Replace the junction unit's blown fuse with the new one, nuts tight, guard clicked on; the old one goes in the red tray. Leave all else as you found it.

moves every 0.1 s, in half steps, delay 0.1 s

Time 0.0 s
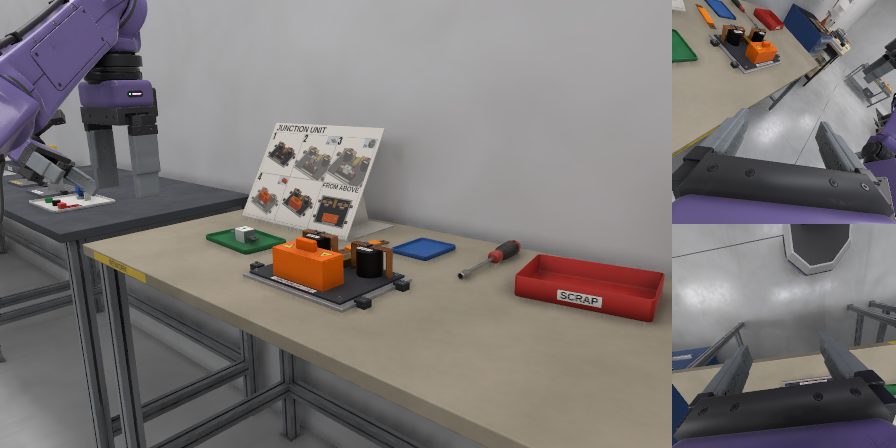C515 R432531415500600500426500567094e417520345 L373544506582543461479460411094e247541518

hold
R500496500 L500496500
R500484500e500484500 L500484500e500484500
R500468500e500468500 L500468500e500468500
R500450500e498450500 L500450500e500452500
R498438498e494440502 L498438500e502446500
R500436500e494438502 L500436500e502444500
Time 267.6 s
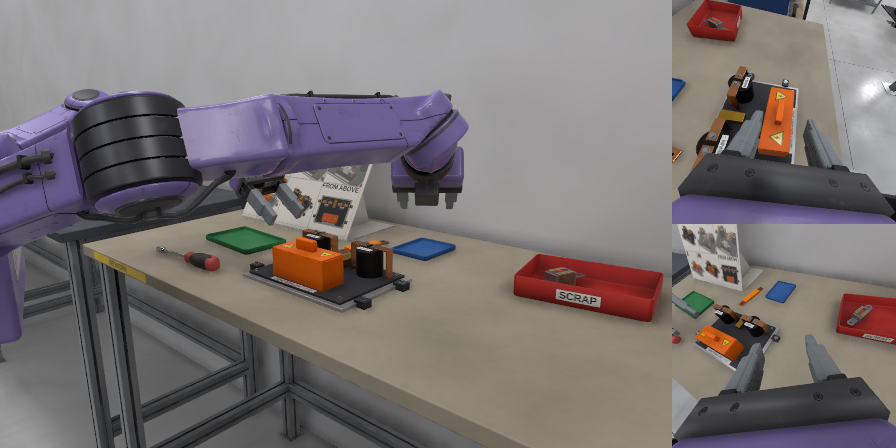C515 R532545454513557581599500484058e456513362 L466561507558559445431500428058e357513557

L376504580
L376506580502500502500
L376506578502500502500
L376508578502500504500
L376506580502500504500
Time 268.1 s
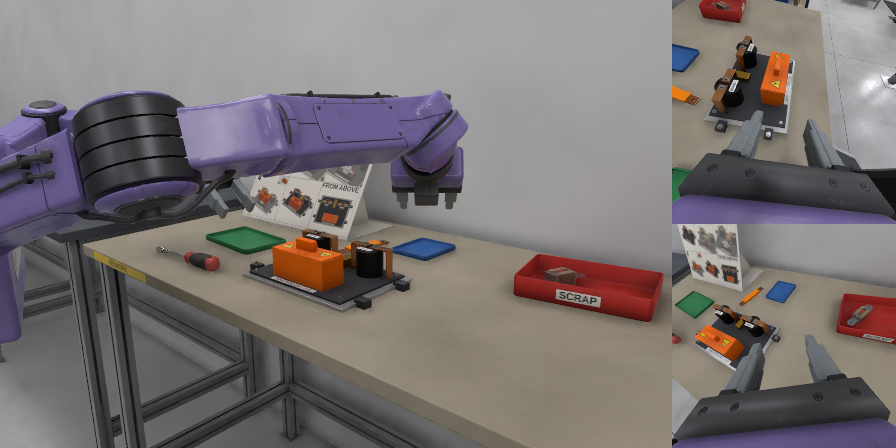C515 R532545454513557581599500484058e456513362 L442562523558560446432500427058e326521563

L376508580504500504500
L376506580
L376506578502500504500
L376508580502500506500
L380508576
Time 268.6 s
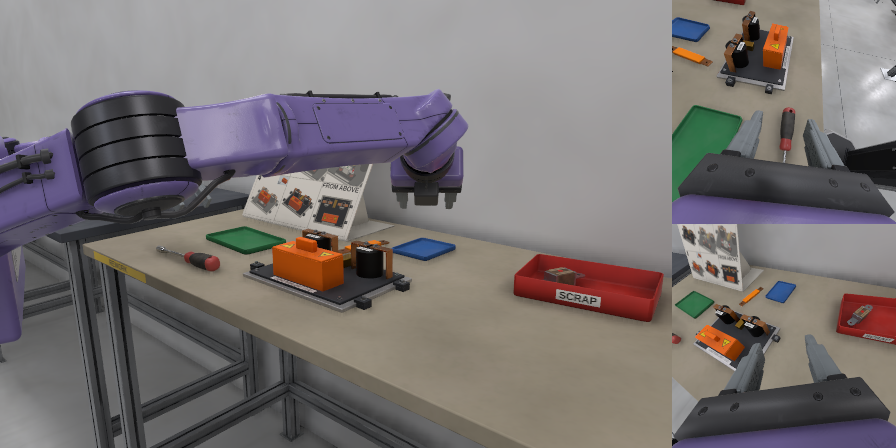C515 R532544454513557581599500484058e456513362 L412563542558562447432501426058e301542557

L388506572
L409506559502500504500
L434504543
L461504526
L481502513
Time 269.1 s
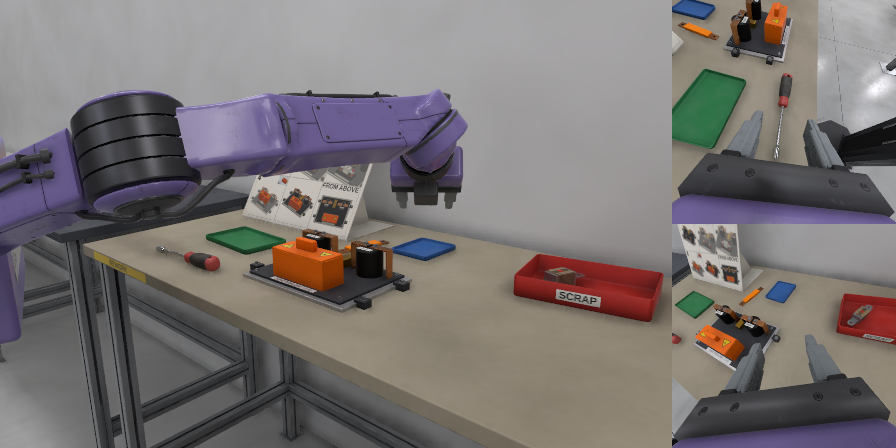C515 R532544454513557581599500484058e456513362 L396564552557563448433500426058e291554549

hold
hold
hold
hold
L511506489500500500497
L525516475500500500497
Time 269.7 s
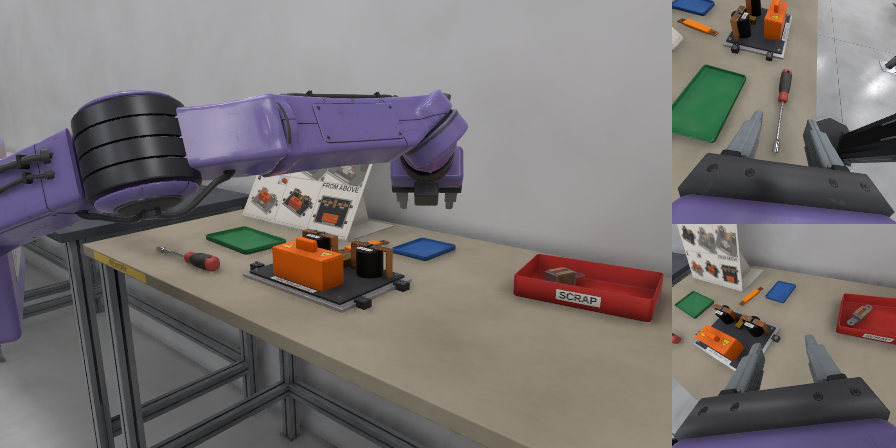C515 R532544455513557581599500484058e456513362 L396565553557564448432500426058e291554549

L548532454
L567544437502502500500
L582552426
L588554420
L588556420
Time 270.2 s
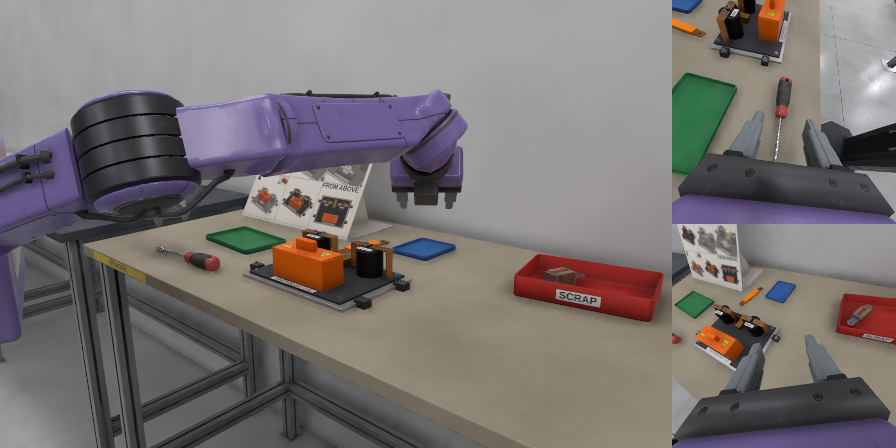C515 R532545454513557581599500484058e456513362 L410574539555565448431500427055e297548555

L582554426
L563550441
L542544460
L521538479
L508534492
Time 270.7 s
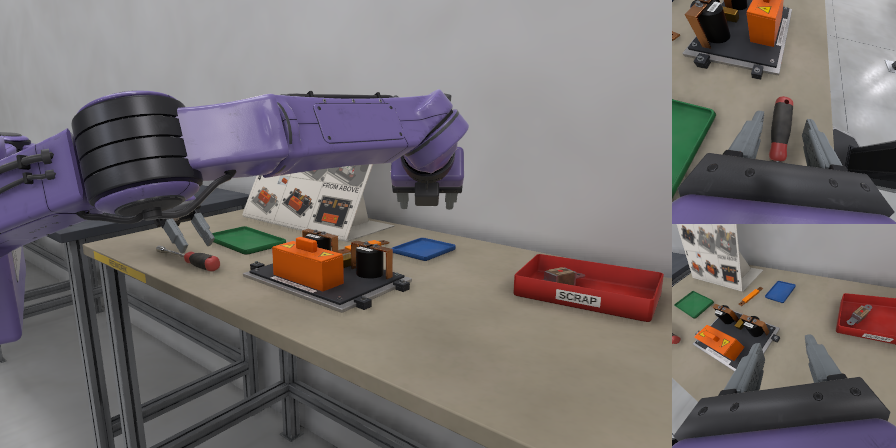C515 R532545454513557581599500484058e456513362 L423585527556565448432500427055e310534561

L502530500
L500528500500500500500
L500522500
L500516500
L500510500
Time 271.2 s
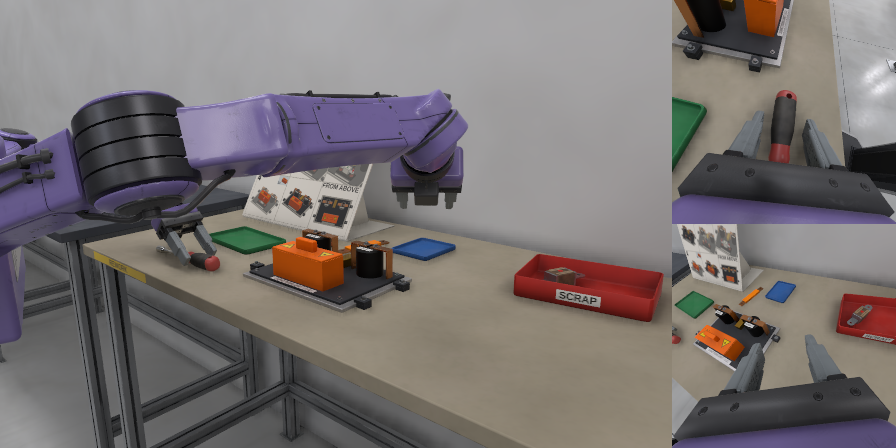C515 R532545454513557581599500484058e456513362 L423590527556565448432500427055e311533562

L500504500
hold
hold
L500500500500500500460
L500500500500500500460
L500500500500500500460
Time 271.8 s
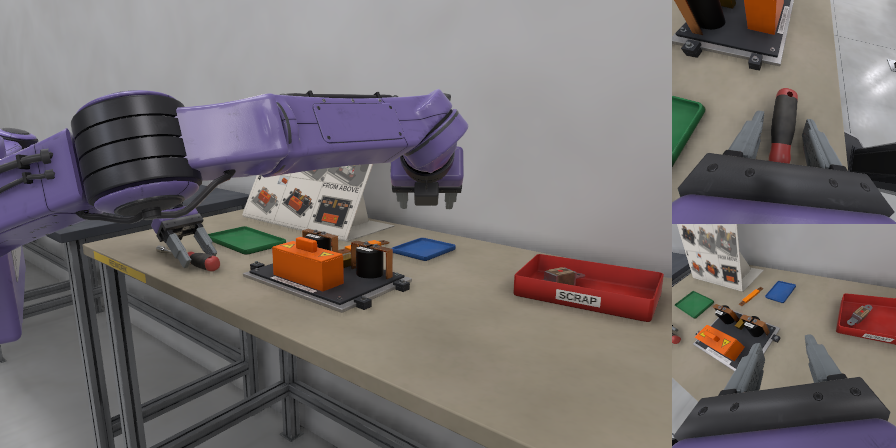C515 R532545454513557581599500484058e456513362 L423591527556565448432500427033e312533562

L500500500500500500490
L500498500500500500490
L500494500500500500490
L500488500
L500474500
L500458500
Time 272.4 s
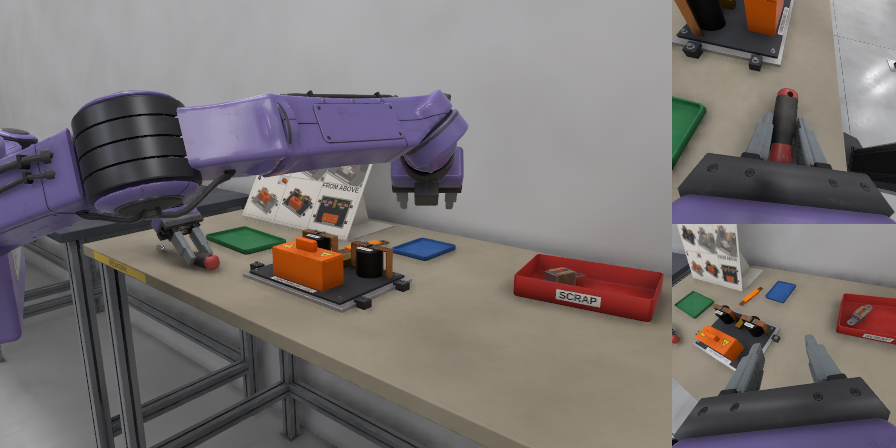C515 R532545455513557581599500484058e456513362 L423589527556565448432500427032e311533562

L500436500
L498418500
L500404500
L500398500
L500404498
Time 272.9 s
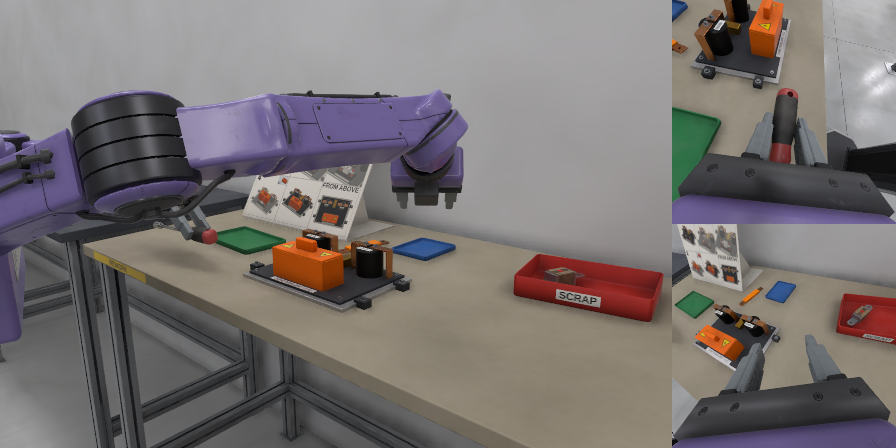C515 R532545455513557581599500484058e456513362 L423571528556565448432500427032e309533561

L500416498
L500438500
L500456500
L500478500
hold
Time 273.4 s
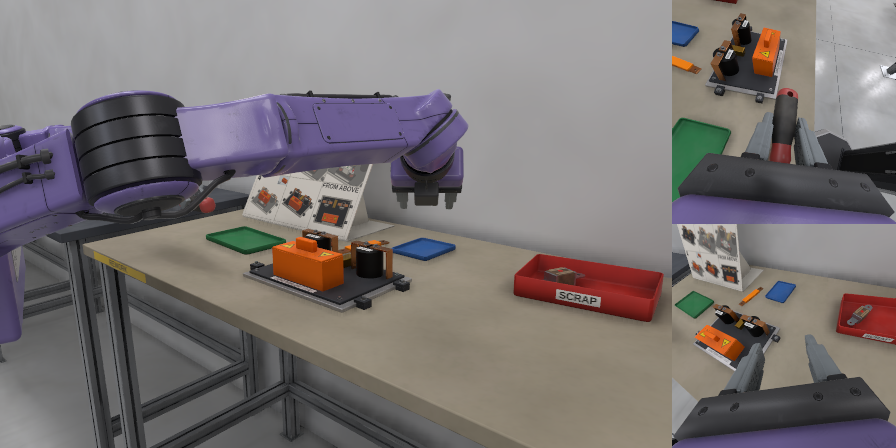C515 R532545455513557581599500484058e456513362 L423558527556565448432500427032e309531561

hold
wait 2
B502500494
B506500484
B510500470
R504504496 L504500498 B514499459
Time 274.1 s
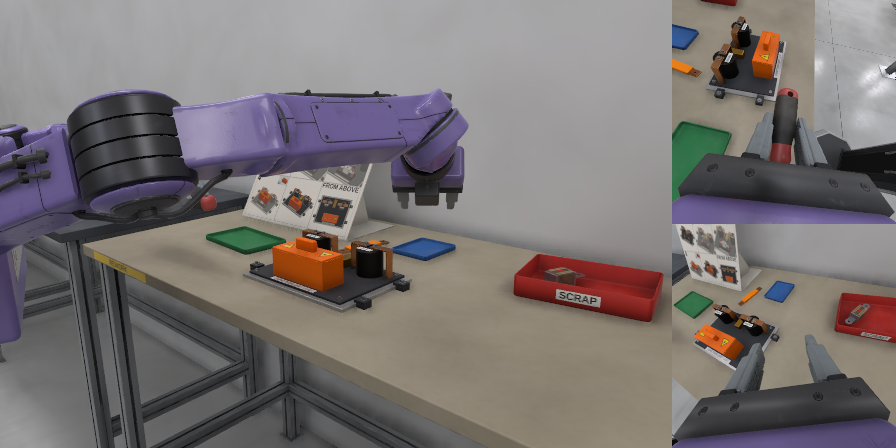C515 R533544450515557581598499482058e455513358 L426558526555564446430500429032e316531563

B518499447
B522499439
R500500496 L502500498500502500500 B524498431
L502500498 B527498424
B528498418
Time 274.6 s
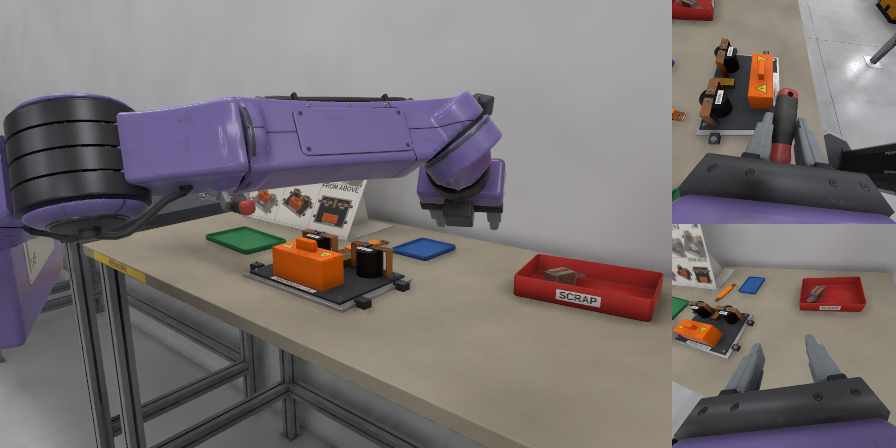C515 R543545416531557576593499462058e447513340 L454558512542564436416500445032e356530571

B530498417
R500500498 B530498415
B530498416
B528498418
B527498422
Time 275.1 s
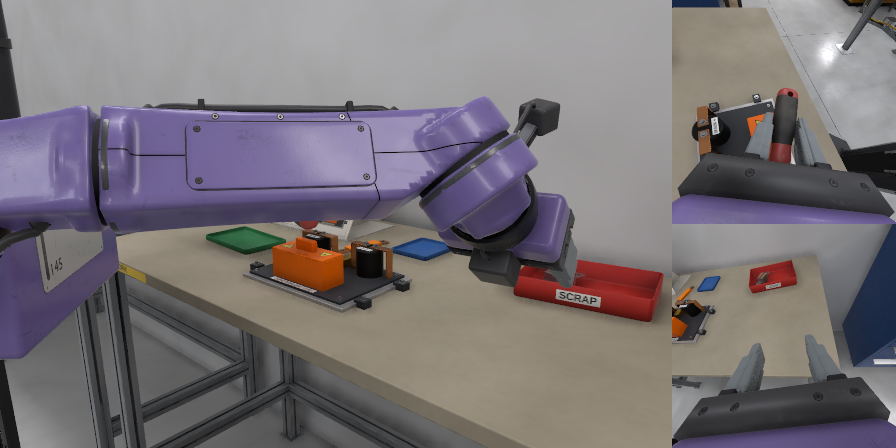C515 R545545364552557564578500437058e431513320 L487558482522564427404500472032e410530567

B525498430
B522498438
R500500502 B518499448
R500498504 B514499459
L498498504 B511499470
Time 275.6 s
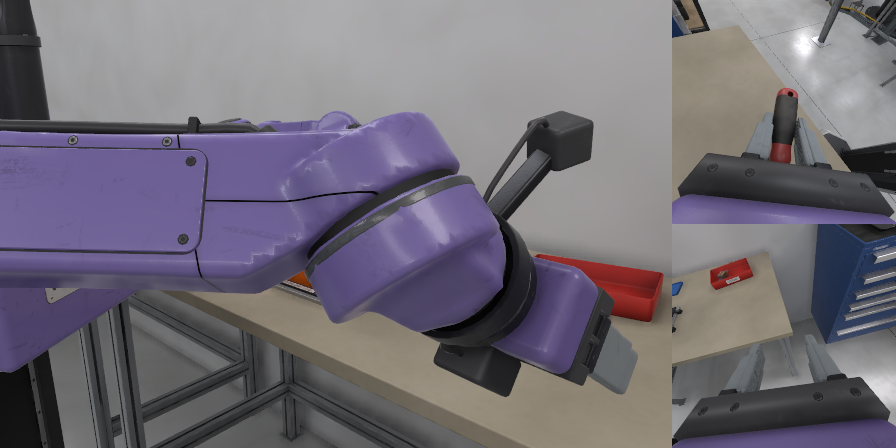C515 R536545326564557551562500422058e416513309 L506558454505565424400500494032e446530555

L498498504500498500500 B507499481
R500498504
R502500504 L498498504
hold
hold
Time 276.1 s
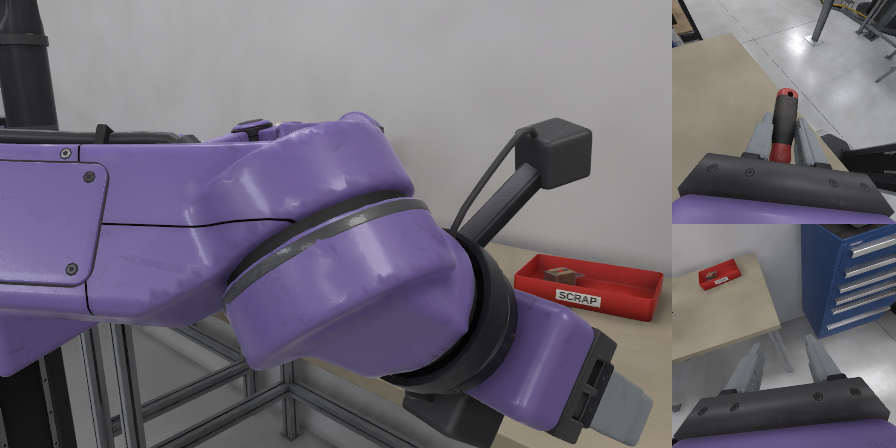C515 R534545319567557548558500419058e414513308 L508558448502564424400500497032e451531553

hold
hold
hold
hold
L509496510500492500500 B500500500
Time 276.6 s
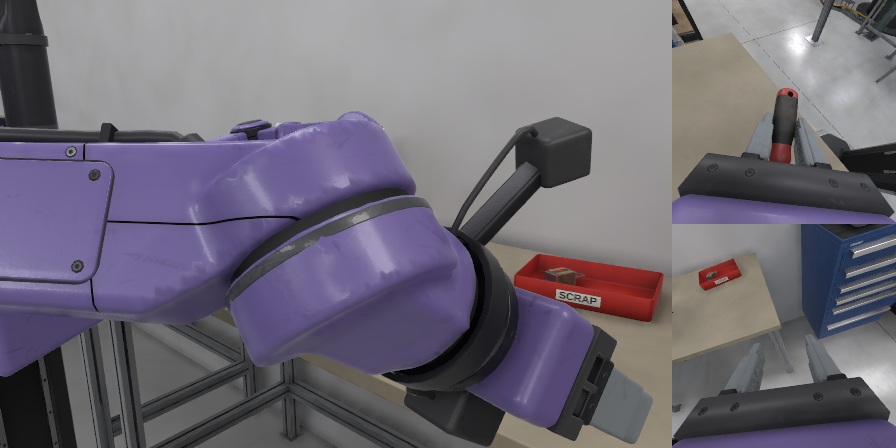C515 R534545319567557548558500419058e414513308 L508558448502564424400500497032e451531553

L525492521500482500500
L550488543500462500500
L571484564500444500500
L594484585500426500500
L607484600502416500500
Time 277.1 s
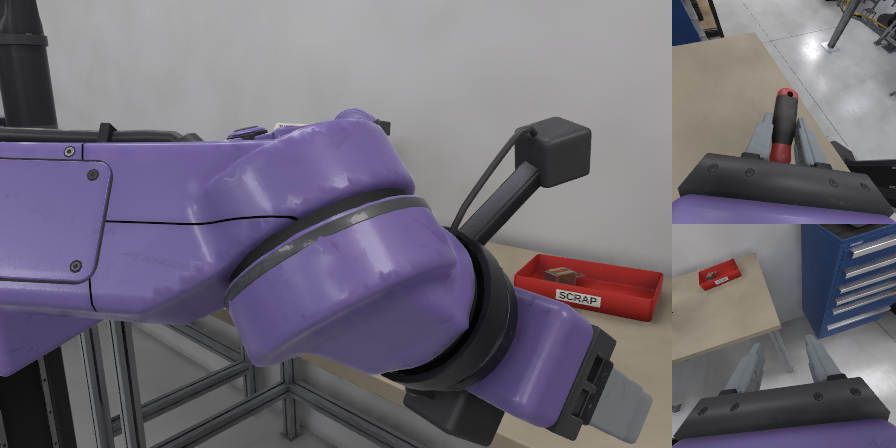C515 R534545319567557548558500419058e414513308 L517556456520564426404499473032e447538555

L617486608502410498500
L616490612502408498500
L616496614500406498500
L612498616500406498500
L612502618502406498500
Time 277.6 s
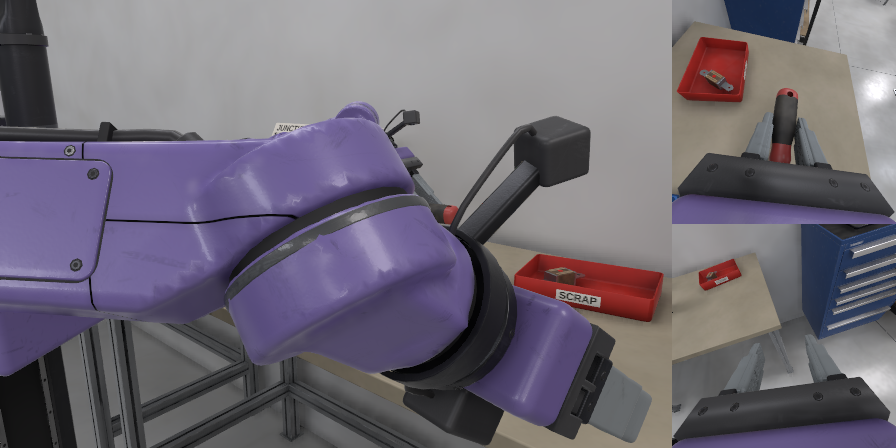C515 R534545319567557548558500419058e414513308 L542554480562564455441499419032e446540555

L608508620502406500500
L606518620502406500500
L602524619502406498500
L598532619502408498500
L592536615502410498500
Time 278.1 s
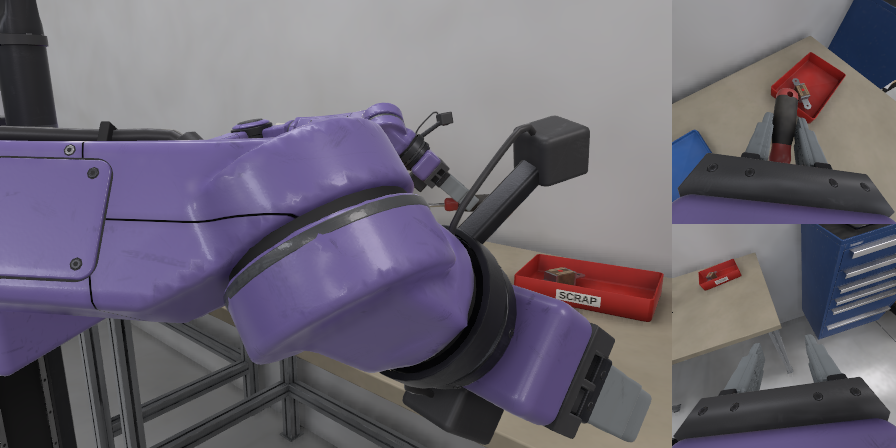C515 R534545319567557548558500419058e414513308 L566558506576565505507500400032e456525549

L587546609502416500500
L579554598502422500500
L566564581502434500500
L551574563502446498500
L532584542500464498500
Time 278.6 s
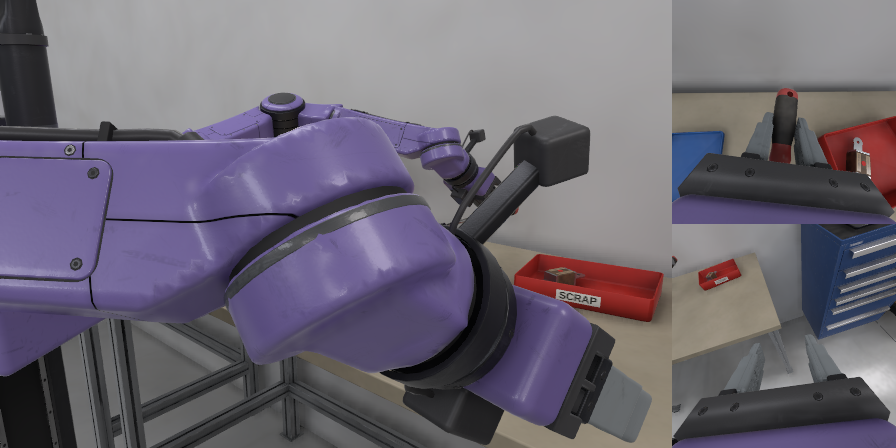C515 R534545319567557548558500419058e414513308 L585571529558565549564500424032e475518530

L519588525500478498500
L507582510500490500500
L502570502
L498552498
L498536500
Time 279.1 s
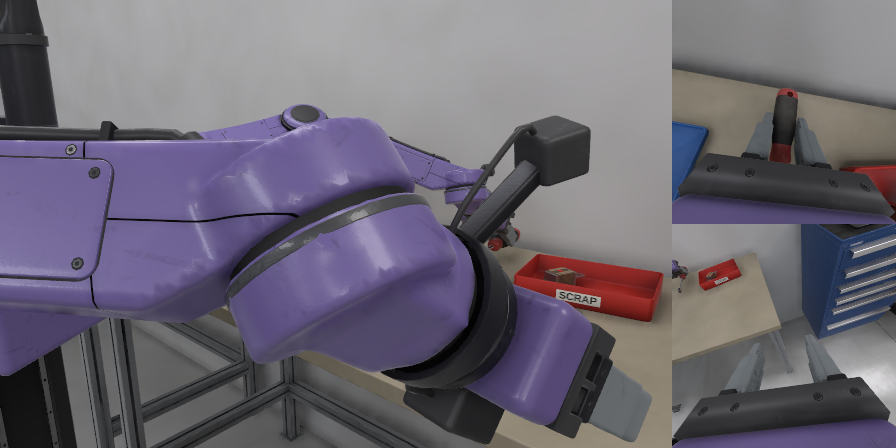C515 R534545319567557548558500419058e414513308 L587588532553564555572500431032e482525524

L498520500
L500512500
hold
hold
hold
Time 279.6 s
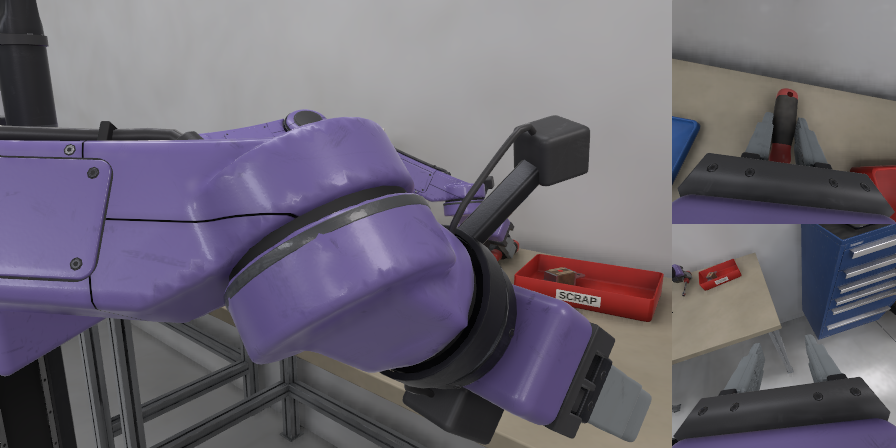C515 R534545319567557548558500419058e414513308 L587591532553564555572500430032e482526524

hold
L498500500500500500526
hold
hold
hold
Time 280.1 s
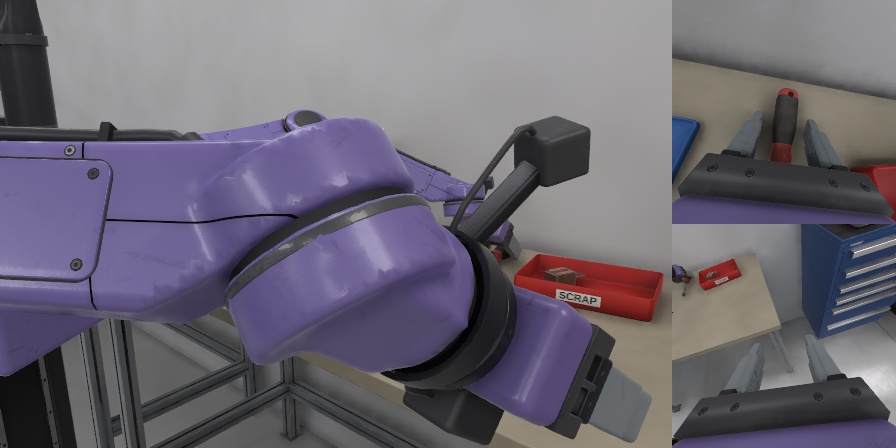C515 R534545319567557548558500419058e414513308 L587591532553564555572500430058e482526524

L500494500
L498486498
L496470496
L492454492
L483436483500502498500
L471422471502504498500
